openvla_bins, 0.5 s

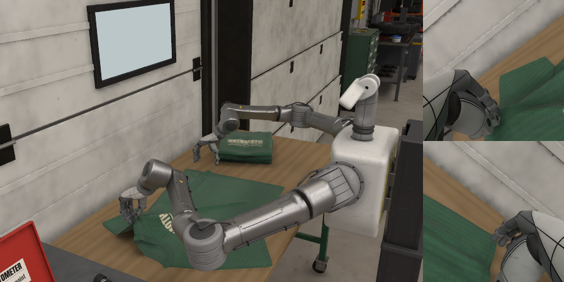R -24 91 1984, 0 93 37, -89 -17 42, 85, tips 10 1 134, 25 102 135, 6 102 135, -12 102 132. L -260 265 1503, 0 93 37, 88 17 -44, 0, tips 20 -56 130, 23 -66 137, 5 -59 135, -11 -54 132. Base. Camera 1697, -1 -93 -37

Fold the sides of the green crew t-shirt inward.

115 146 135 128 125 127 210 128 128 128 128 128 128 128 128 128 128 128 128 128 128 128 128 128 128 0 128 128 128 128 128 128 128 128 128 128 128 128 128 128 128
